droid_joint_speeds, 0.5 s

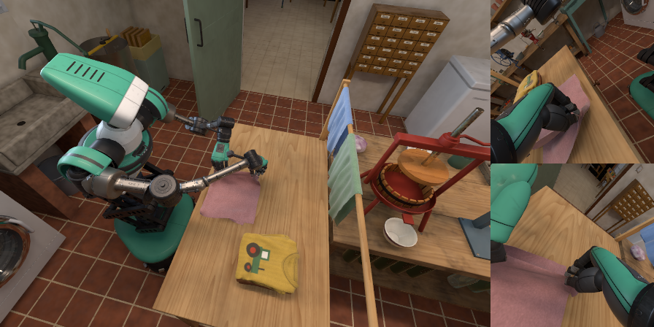R joints 102 3 -80 45 105 -70 -44, 634 81 888, -1 -5 -100, 13 99 -5, 0, tips 16 39 126, 22 51 126, 2 47 126, -13 47 122, -28 49 110. L joints 54 26 -25 111 78 -100 -34, 463 65 888, 0 -5 -100, -2 100 -5, 0, tips 12 -41 124, 22 -49 125, 3 -45 124, -13 -46 122, -27 -49 109. Torso joints 156. Base. Camera 703 -578 1732, -11 64 -76, 97 22 5

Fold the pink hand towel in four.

[0.00, 0.09, 0.03, 0.06, 0.03, -0.03, -0.05, 1.00, 0.000, 0.000, 0.000, 0.000, 0.000, 0.000, 0.000, 0.000, 0.000, 0.000, 0.000, 0.000, 0.000, 0.000, 0.000, 0.11, -0.02, -0.12, -0.02, -0.01, 0.01, 0.09, 0.99, 0.000, 0.000, 0.000, 0.000, 0.000, 0.000, 0.000, 0.000, 0.000, 0.000, 0.000, 0.000, 0.000, 0.000, 0.000, 0.001, 0.000, 0.000, 0.000]
